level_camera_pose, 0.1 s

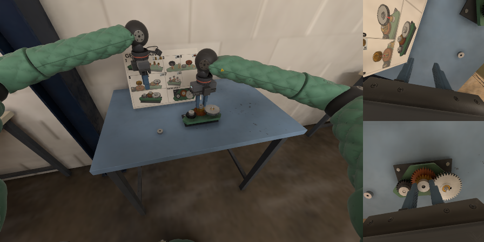R 96 391 541, 0 100 0, 94 0 33, 26. L -172 312 597, -1 100 0, 38 0 -92, 44. Camera 482, 0 68 73, 100 0 0
R524598385500600500594500533026 L457578399499600500538500408044

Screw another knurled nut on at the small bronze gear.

R524597385500600500599500487000
